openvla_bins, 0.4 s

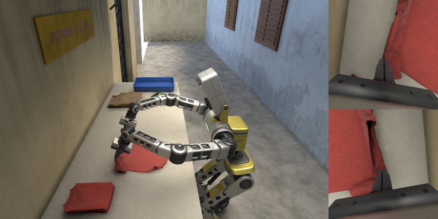R -284 174 1542, -39 90 20, -91 -35 -22, 2. L -279 272 1313, -41 71 57, 91 35 22, 2. Base. Camera 923, -1 -89 -45

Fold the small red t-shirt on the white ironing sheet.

102 145 136 127 115 154 0 93 151 138 126 113 160 0 128 128 128
